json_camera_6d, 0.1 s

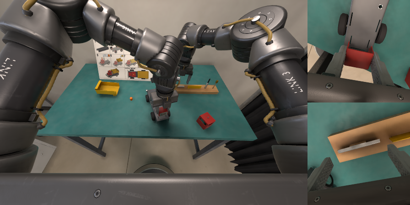R 168 -140 681, 0 62 79, 100 6 -5, 101. L 43 38 509, 1 62 79, 96 -22 16, 42. Base. Head 0 52. Camera 534, 0 -62 -79
{"right": {"position": [0.168, -0.140, 0.681], "rotation": [0.079, -0.783, 0.617, 0.997, 0.062, -0.049], "gripper": 0.101}, "left": {"position": [0.043, 0.038, 0.509], "rotation": [-0.275, -0.757, 0.593, 0.961, -0.221, 0.164], "gripper": 0.042}, "base": [0.000, 0.000, 0.000], "head": [0.002, 0.906]}

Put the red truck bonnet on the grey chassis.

{"right": {"position": [0.170, -0.141, 0.683], "rotation": [0.036, -0.790, 0.612, 0.999, 0.028, -0.022], "gripper": 0.101}, "left": {"position": [0.044, 0.044, 0.516], "rotation": [-0.276, -0.757, 0.592, 0.961, -0.222, 0.165], "gripper": 0.033}, "base": [0.000, 0.000, 0.000], "head": [0.003, 0.906]}
